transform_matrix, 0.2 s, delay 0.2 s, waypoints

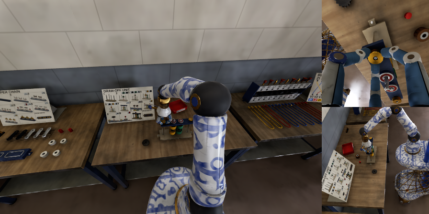R 499 89 1037, -1 1 -100, 65 -76 -1, 22, tips 0 -19 145, 17 10 145, -17 10 145. Base. Camera 23 144 1621, 73 -6 -68, -8 -100 0
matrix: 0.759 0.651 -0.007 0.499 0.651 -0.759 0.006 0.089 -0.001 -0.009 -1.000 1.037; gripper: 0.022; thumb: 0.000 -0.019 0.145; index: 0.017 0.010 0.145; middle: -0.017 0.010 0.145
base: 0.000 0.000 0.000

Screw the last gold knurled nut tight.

matrix: 0.991 -0.135 -0.005 0.499 -0.135 -0.991 0.006 0.089 -0.006 -0.006 -1.000 1.039; gripper: 0.008; thumb: 0.000 0.005 0.131; index: -0.014 -0.007 0.122; middle: 0.014 -0.010 0.121
